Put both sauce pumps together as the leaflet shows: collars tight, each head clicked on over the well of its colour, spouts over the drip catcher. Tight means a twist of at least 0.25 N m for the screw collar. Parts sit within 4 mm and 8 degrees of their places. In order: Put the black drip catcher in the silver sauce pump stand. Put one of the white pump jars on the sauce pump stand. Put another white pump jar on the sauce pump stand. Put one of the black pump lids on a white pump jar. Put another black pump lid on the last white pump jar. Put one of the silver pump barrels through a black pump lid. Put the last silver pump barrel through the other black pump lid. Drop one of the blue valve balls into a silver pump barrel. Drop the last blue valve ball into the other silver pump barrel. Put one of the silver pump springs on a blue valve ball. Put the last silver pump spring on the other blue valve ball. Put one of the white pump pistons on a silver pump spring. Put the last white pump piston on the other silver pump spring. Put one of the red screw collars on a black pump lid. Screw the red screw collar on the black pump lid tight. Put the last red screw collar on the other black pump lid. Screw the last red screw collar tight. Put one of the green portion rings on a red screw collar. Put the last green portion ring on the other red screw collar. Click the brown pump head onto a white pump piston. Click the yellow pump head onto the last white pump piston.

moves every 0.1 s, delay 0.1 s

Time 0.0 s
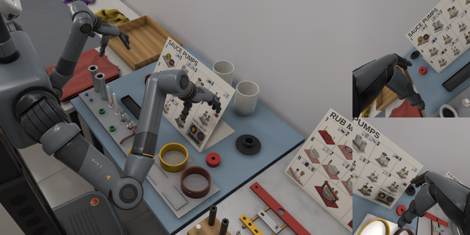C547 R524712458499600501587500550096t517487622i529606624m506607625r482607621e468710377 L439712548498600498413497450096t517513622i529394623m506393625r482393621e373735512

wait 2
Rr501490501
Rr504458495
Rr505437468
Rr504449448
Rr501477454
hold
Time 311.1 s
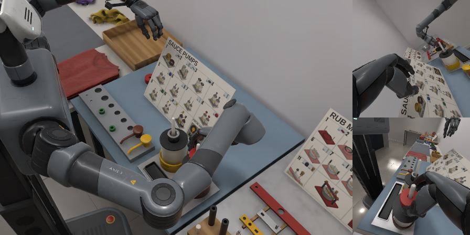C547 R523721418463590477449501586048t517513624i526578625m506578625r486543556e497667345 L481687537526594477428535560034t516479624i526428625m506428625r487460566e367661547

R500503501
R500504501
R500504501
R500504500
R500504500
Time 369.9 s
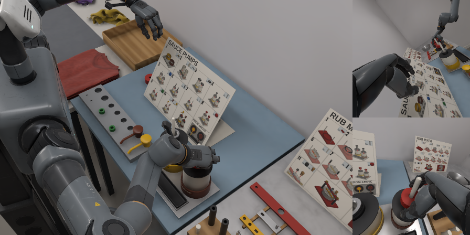C547 R522727418496592538599500511070t517503624i528590624m506590624r487541566e472654315 L481687537526594477428535560034t516479624i526428625m506428625r487460566e367661547

R501500500500483500500
R501500500500483500500
R501500500500483500500
R501499500500482500500
R501499500500482500500
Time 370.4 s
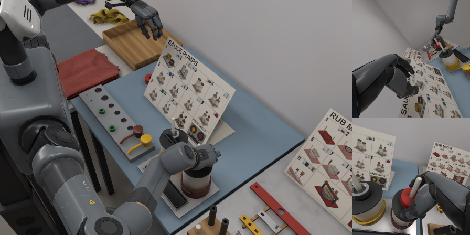C547 R522727417484592535590500543070t517503624i528590624m506590624r487541566e471650315 L481687537526594477428535560034t516479624i526428625m506428625r487460566e367661547

R501499500500483500500
R501500500500483500500
R501500501500482500500
R501500501500482500500
R501500501499482500500
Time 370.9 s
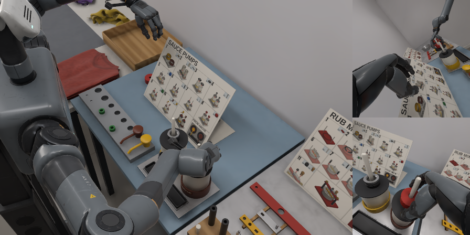C547 R523727417473592528572500569070t517503624i528590624m506590624r487541566e474648318 L481687537526594477428535560034t516479624i526428625m506428625r487460566e367661547

R501500501499483500500
R500500501500482501500e512501509
R500500500500482501500
R501499501500482500500
R500500501500482500500
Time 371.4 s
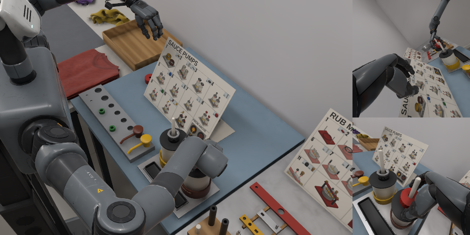C547 R523727417465592518546500589070t517503624i528590624m506590624r487541566e480649323 L481687537526594477428535560034t516479624i526428625m506428625r487460566e367660547

R500500501500482500500
R500500501500482500500
R500499501500483500500
R500499501500483500500
R500499501500482500500
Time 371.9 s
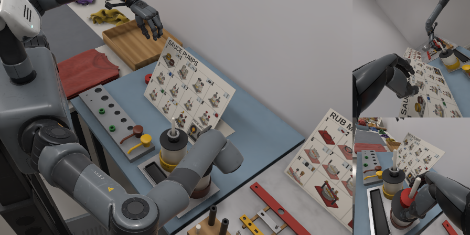C547 R523727417462592506515500599070t517503624i528590624m506590624r487541566e486654328 L481687537526594477428535560034t516479624i526428625m506428625r487460566e367660547

R500500501500482500500
R500500502499483500500e513506516
R500500502499483500500
R500499501500483500500
R500499501500483500500
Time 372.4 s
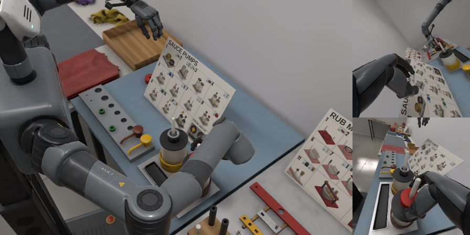C547 R523727417462592494485500599070t517503624i528590624m506590624r487541566e492657334 L481687537526594477428535560034t516479624i526428625m506428625r487460566e367660547

R499500501500482500500
R499501501500482500500e511502519
R500500501499483500500
R500499502499483500500
R499500501500483500500
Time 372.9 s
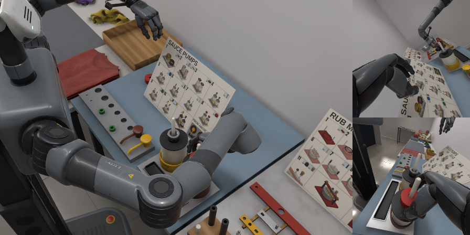C547 R524727418466592482454500589070t517503624i528590624m506590624r487541566e497660343 L481687537526594477428535560034t516479624i526428625m506428625r487460566e367661547

R499500500500485500500
R500500500500489500500
R499500501500492500500
R499500500499495500500
hold
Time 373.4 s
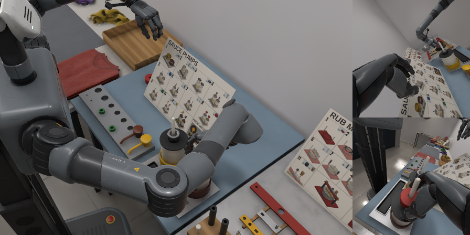C547 R524727418471592474433500574070t517503624i528590624m506590624r487541566e500662351 L481687537526594477428535560034t516479624i526428625m506428625r487460566e367661547

R500500500500499500500
hold
hold
Rt500503500i500496500m500497500
Rt500505500i499494500m500495500
Rm500495500
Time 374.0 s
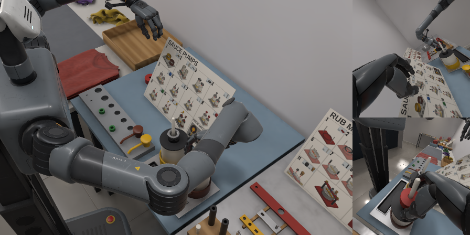C547 R524727418471592474432500573069t517504624i527589624m506590624r487541566e500662351 L481687537526594477428535560034t516479624i526428625m506428625r487460566e367661547

Rt500505500i499494500m500495500
Rt500504500i499495500m500495500
Rt500504500i499495500m500495500
Rt499504500i500495500m500495500
Rt499504500i500495500m500495500
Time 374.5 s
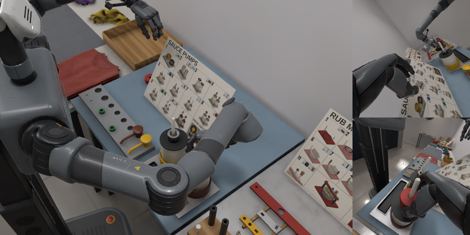C547 R524727418471592474432500573053t517511624i527580625m506581624r487541566e500662351 L481687537526594477428535560034t516479624i526428625m506428625r487460566e367661547

Rt500499500i500501500m500495500
Rt500503500i500499500m500499500
Rt501510499i500496499m500497499r500500498
Rt501517498i499492499m500495498r500500497
Rm500493498
R500500500500501500500t501517498i499491499m500491498r500500497
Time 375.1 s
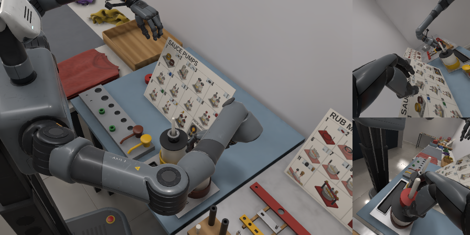C547 R524727418471592474432500573049t517513623i526579624m506579624r487541564e500662351 L481687537526594477428535560034t516479624i526428625m506428625r487460566e367661547

R500500500500503500500i499490499r500500497
R500500500500506500500
R501500499500510500500i499491499r500500497
R501501499500513500500
R500501498500514500500
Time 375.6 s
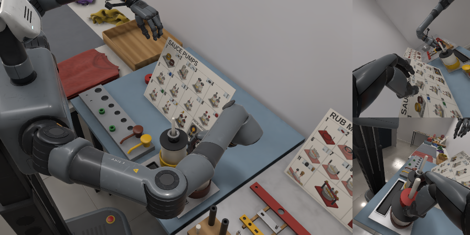C547 R524727418468592478443500582048t516513623i526578624m506578624r487541559e499662347 L481687537526594477428535560034t516479624i526428625m506428625r487460566e367661547

R500501498500514500500r500501498
R501501498500514500500
R501501499500514500500
R500501499500514500500r500501499e493493487
R500501499500514500500
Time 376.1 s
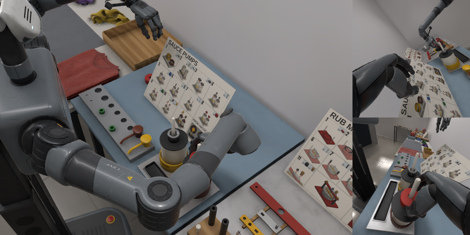C547 R524727418464592486464500593048t516513623i526578624m506578624r487542558e496661341 L481687537526594477428535560034t516479624i526428625m506428625r487460566e367661547

R500501499500514500500
R500501499501514500500
R500501499501514500500
R500501498500514500500
R500501498500514500500
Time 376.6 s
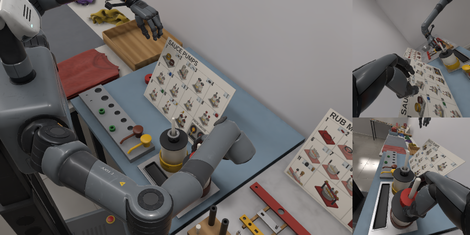C547 R524727417461592497491500600048t516513623i526578624m506578624r486542557e490657333 L481687537526594477428535560034t516479624i526428625m506428625r487460566e367660547

R499501499500514500500
R499501499500514500500
R499501499500514500500t503517498m500492499
R499501499500514500500
R499501499500514500500
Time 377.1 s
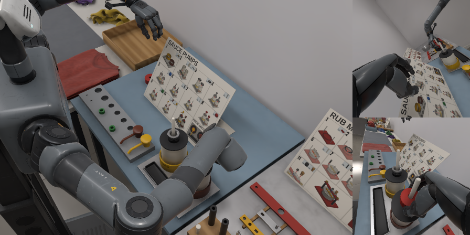C547 R523727417462592506515500599048t516513623i526578624m506578624r486542557e486654328 L481687537526594477428535560034t516479624i526428625m506428625r487460566e367660547

R499501499500514500500
R499501499500514500500e491490493
R499501499500514500500
R499501499500514500500
R499501499500514500500
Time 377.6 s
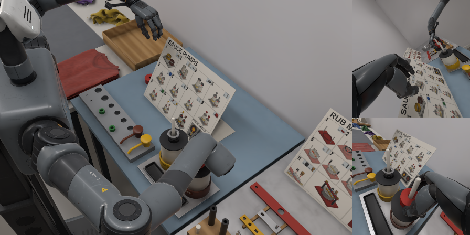C547 R523727417465592515540500592048t517513623i526578624m506578625r486542557e481650324 L481687537526594477428535560034t516479624i526428625m506428625r487460566e367661547

R499501498500514500500
R499501499500514500500
R500502499500514500500
R500501499500514500500
R499501499500514500500
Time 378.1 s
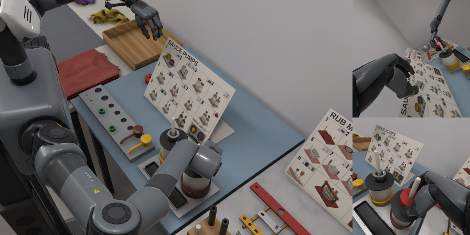C547 R523727417470592524562500578048t517513624i526578624m506578625r486542557e476647320 L481687537526594477428535560034t516479624i526428625m506428625r487460566e367661547

R499501499500514500500
R499501499500514500500
R498501499500514500500
R498501500500515500500
R499501500500515500500
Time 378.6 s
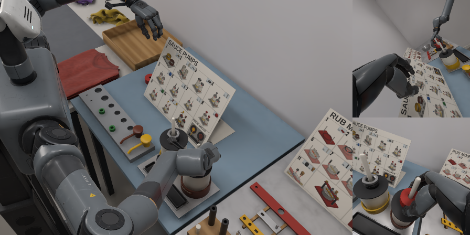C547 R522727417478592532582500557048t517513623i526578624m506578625r486542557e472648316 L481687537526594477428535560034t516479624i526428625m506428625r487460566e367661547

R500501500500514500500
R500501499500514500500
R500501499500514500500
R500501500500514500500
R500501500500514500500
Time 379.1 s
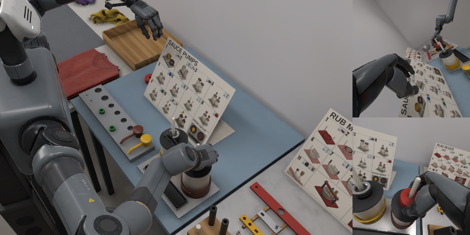C547 R522727417487592537594500534048t517513623i526578624m506578625r486542557e470650315 L481687537526594477428535560034t516479624i526428625m506428625r487460566e367661547

R500501500500515500500
R500501500500515500500
R500501500500514500500
R500501500499514500500
R500501500499514500500e508505504
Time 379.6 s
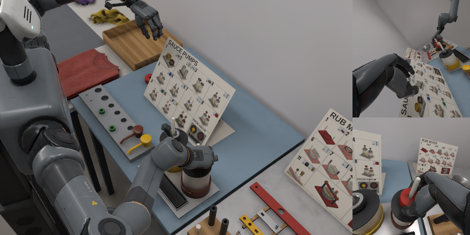C547 R522727417496592539599500511048t517513624i526578624m506578625r486542557e471653315 L481687537526594477428535560034t516479624i526428625m506428625r487460566e367661547

R500501500500513500500
R500501500500511500500
R499500500500508501500
R500500500500504500500
hold
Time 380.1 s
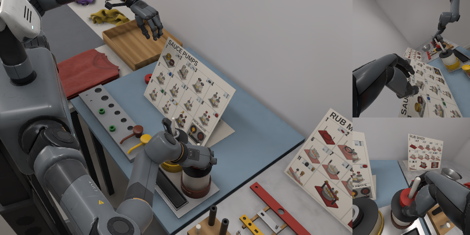C547 R522727418504592539600500491048t517513624i526578624m506578625r486542557e475656317 L481687537526594477428535560034t516479624i526428625m506428625r487460566e367661547

hold
Rt501513499i500493500m500494499
Rt500504500i500498500m500498500
Rt500499500i500501500m500501500
Rt500499500
Rt500499500i500502500m500502500
Rt500498500i500502500m500503500
Rt500495500i501506500m500508500r500499501
Rt500491500i501509500m500510500r500499505
Rt500494500r500498506
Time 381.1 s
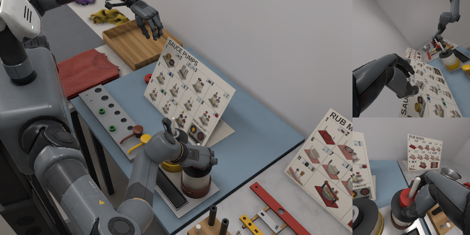C547 R522727418504592539600500491060t517508624i527584625m506584625r487542557e475656317 L481687537526594477428535560034t516479624i526428625m506428625r487460566e367661547

Rr500498506
Rr500499505
Ri500501500
hold
Rr500500501
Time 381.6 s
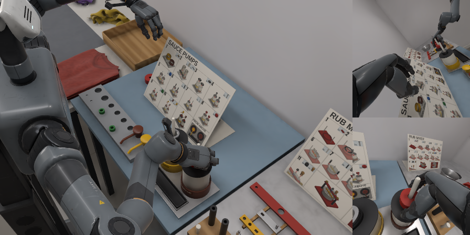C547 R522727418504592539600500491070t517503624i527590625m506590625r487540566e475656317 L481687537526594477428535560034t516479624i526428625m506428625r487460566e367661547

Rt500501500
hold
R500500500500497500500
R500500500500493500500
R501500500500488500500
R501500500500484501500
R501500500500482501500
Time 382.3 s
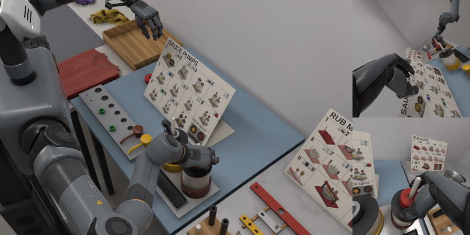C547 R522727418499592539600500504070t517503624i527590625m506590625r487540566e473654316 L481687537526594477428535560034t516479624i526428625m506428625r487460566e367661547

R501500499500482500500
R501500500500483500500
R501500500500483500500
R501499500500483500500
R501500500500483500500
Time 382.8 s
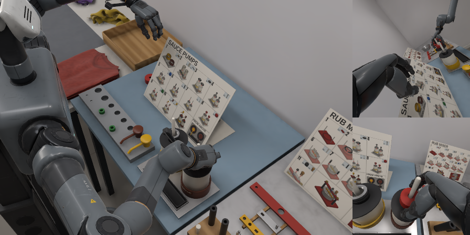C547 R522727417487592536594500534070t517504624i527590625m506590625r487540566e471651315 L481687537526594477428535560034t516479624i526428625m506428625r487460566e367661547

R502499500500482500500
R501499500500482500500
R502499500500483500500
R501500501500483500500e509491508
R501500501500482500500
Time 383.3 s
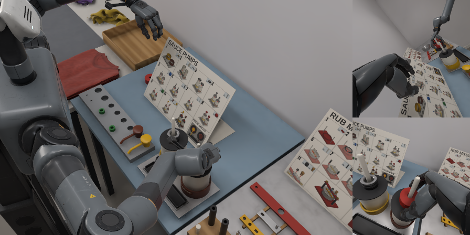C547 R523727417476592530579500562070t517504624i527590625m506590625r487540566e473647317 L481687537526594477428535560034t516479624i526428625m506428625r487460566e367661547

R501500500500482500500
R500500500499482500500
R499499501499482500500
R499499501500482500500
R500500501500482501500
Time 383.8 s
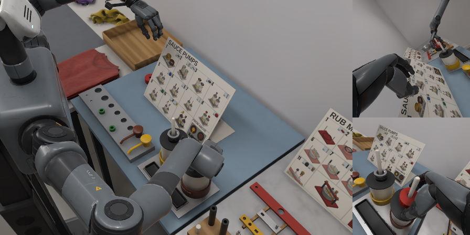C547 R523727417467592520552500586070t517504624i527590625m506590625r487540566e479647322 L481687537526594477428535560034t516479624i526428625m506428625r487460566e367660547

R501500501500482501500
R501500501500483500500
R500500501500483500500
R500500501500482500500
R500499502500482500500
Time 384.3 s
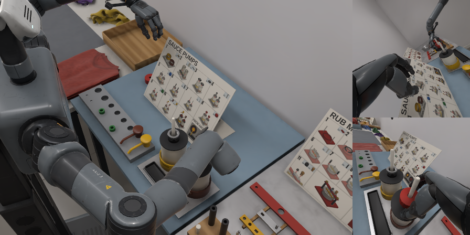C547 R523727417462592510525500597070t517504624i527590625m506590625r487540566e484651326 L481687537526594477428535560034t516479624i526428625m506428625r487460566e367660547

R500499502500483500500e513506514
R500500501500483500500
R500500501500483500500
R500500501499482500500
R500499501499482500500
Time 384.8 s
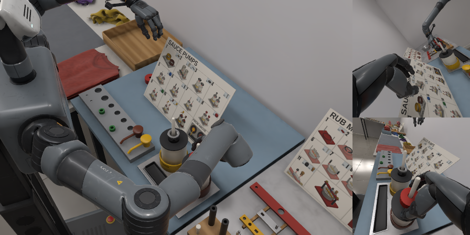C547 R523727417461592496489500599070t517504624i527590625m506590625r487540566e492656335 L481687537526594477428535560034t516479624i526428625m506428625r487460566e367660547

R500500501500483500500
R500500501500483500500e510504517
R499500501500483500500
R499500501500482500500
R500500502500482500500
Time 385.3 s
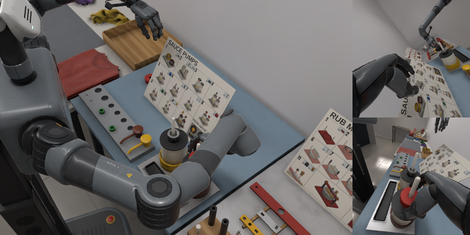C547 R524727417465592484457500590070t517504624i527590625m506590625r487540566e497659344 L481687537526594477428535560034t516479624i526428625m506428625r487460566e367661547

R500500502499483500500
R499500501499486500500
R499499500500489500500
R499499500500492500500
R500500500500495500500
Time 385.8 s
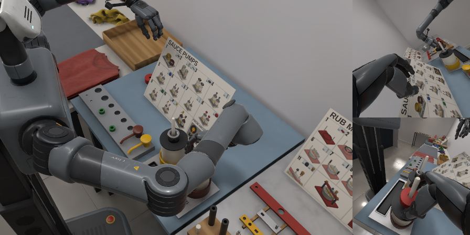C547 R524727418470592475436500577070t517504624i527590625m506590625r487540566e500661350 L481687538526594477428535560034t516479624i526428625m506428625r487460566e367661547

R500500500500497500500
hold
hold
hold
Rt500505500i500495500m500495500
hold
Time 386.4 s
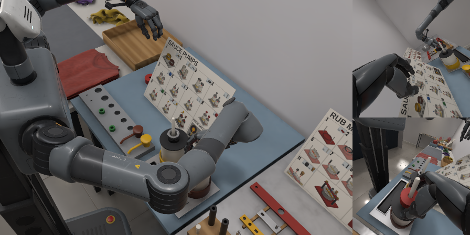C547 R524727418471592474432500573068t517504624i527589625m506589625r487540566e500661351 L481687537526594477428535560034t516479624i526428625m506428625r487460566e367661547

Rt500505500i500495500m500495500
Rt500504500i500495500m500495500
Rt500504500i500495500m500495500
Rt500504500i500495500m500495500
Rt500504500i500495500m500495500
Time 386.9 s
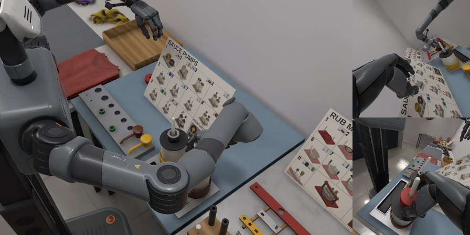C547 R524727418471592474432500573053t517511624i527581625m506581625r487540566e500661351 L481687537526594477428535560034t516479624i526428625m506428625r487460566e367661547

Rt500504500i500501500m500495500
Rt500502500i500499500m500499500
Rt500508500i500496500m500497499r500500499
Rt500514498i499492499m500494498r500500497
Rt501516498m500492498
Rt501516498i499491499m500491498r500500497
Rt501516498r500500497
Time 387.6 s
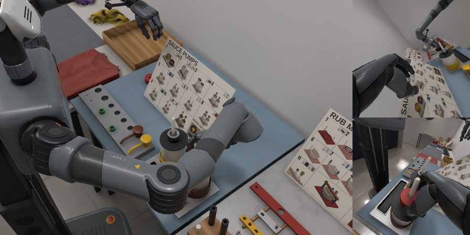C547 R524727418471592474432500573048t517514624i527579625m506579625r487540564e500661351 L481687537526594477428535560034t516479624i526428625m506428625r487460566e367661547

Rm500491498r500500497
Rr500500497
hold
R500500500500502500500r500501497e500496500
R500501500500505500500
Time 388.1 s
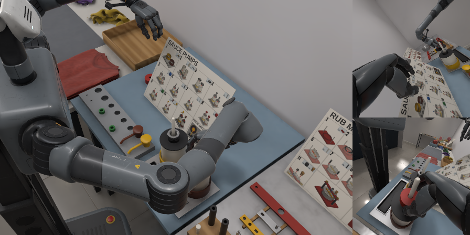C547 R524727418471592474433500574048t517514624i526579625m506578625r487540559e500660351 L481687537526594477428535560034t516479624i526428625m506428625r487460566e367661547

R500501499500508500500
R500501499500511500500t502516498r500501499
R501501499500513500500
R501502498500514500500
R500502498500515500500r500501499
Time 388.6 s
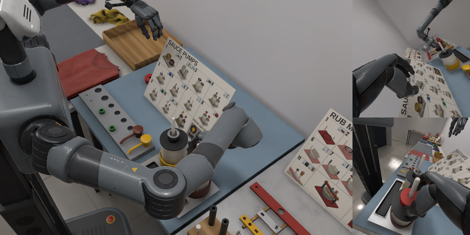C547 R524727418467592480449500586048t517514624i526579625m506578624r487542557e498659346 L481687537526594477428535560034t516479624i526428625m506428625r487460566e367660547

R500502499500515500500
R500502499500514500500
R500502498500514500500
R500502498500514500500
R500502499500514500500e492492488
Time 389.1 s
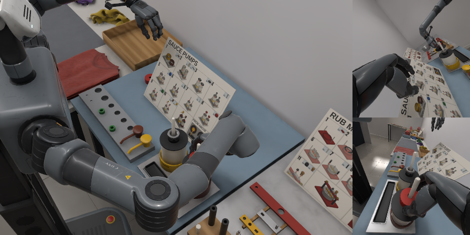C547 R524727418463592489473500596048t517514624i526579625m506578624r486543556e494657338 L481687537526594477428535560034t516479624i526428625m506428625r487460566e367660547

R500502499500514500500
R500502499500514500500
R499502499500514500500
R499502499500515500500
R499502499500515500500
